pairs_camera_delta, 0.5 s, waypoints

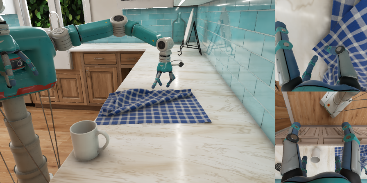R -396 -46 626, 3 93 36, 81 -23 53, 126, tips 0 -73 123, 72 0 123, 0 72 123, -72 0 123. L 144 -39 1086, 3 93 36, 74 22 -64, 28, tips 0 21 124, 96 0 109, 0 -21 123, -96 0 109. Camera 401, -3 -93 -36

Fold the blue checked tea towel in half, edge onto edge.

R: position x=+0 y=+0 z=+0 | L: position x=+7 y=+28 z=+16 rotation rx=+0.1 ry=-1.0 rz=-0.2 grip=+1 index index_x=+0 index_y=+0 index_z=+0 middle middle_x=+0 middle_y=+0 middle_z=+0 ring ring_x=+0 ring_y=+0 ring_z=+0
